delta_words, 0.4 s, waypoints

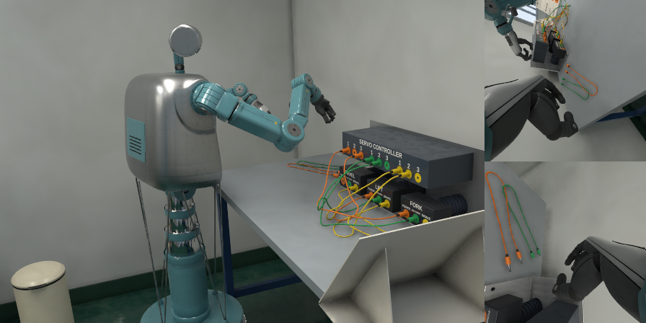R 346 405 1985, 46 86 -23, 45 0 89, 12, tips 17 28 106, 17 66 108, 6 43 74. L 101 467 2326, 42 87 28, -56 0 83, 12, tips 18 -28 106, 17 -66 108, 7 -44 74. Base. Camera 653, -2 26 96, 100 7 0

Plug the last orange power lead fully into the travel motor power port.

R right 20 down 164 away 20 tipnear 8 cw 23 tipright 10 close 1t500499500i500500500m500500500 L right 0 open 1t500500500i500499500m500500500 B500500500
